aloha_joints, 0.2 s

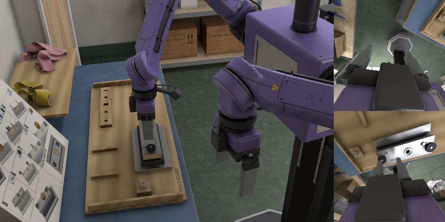R joints 142 8 31 105 -18 -57 78, 469 -97 128, 0 -1 -100, -31 -95 1, 40. L joints 154 66 46 120 -24 -116 84, 401 286 269, 0 0 -100, 0 -100 0, 94. Torso joints 730. Base. Camera 707 806 837, -26 -78 -57, -94 35 -5
[2.690, 1.160, 0.807, 2.092, -0.422, -2.020, 1.460, 1.00, 2.481, 0.143, 0.540, 1.841, -0.318, -0.998, 1.365, 0.42, 0.730, 0.000, 0.000, 0.000]

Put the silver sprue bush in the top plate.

[2.690, 1.160, 0.807, 2.092, -0.421, -2.021, 1.460, 1.00, 2.404, 0.156, 0.613, 1.798, -0.394, -1.024, 1.142, 0.42, 0.730, 0.000, 0.000, 0.000]
